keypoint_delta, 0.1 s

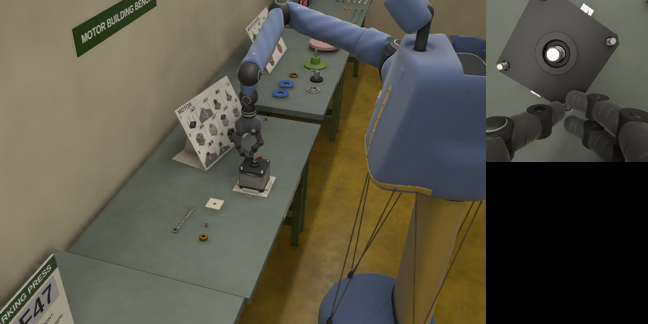R 19 1189 1820, 0 100 0, -98 0 -18, 0, tips 0 -14 176, 15 8 177, -15 7 177. Base. Camera 1319, 0 56 83, 100 0 0

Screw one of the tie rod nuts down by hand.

R499501501504500501495500500t500504499i500498499m500500499 B500500500
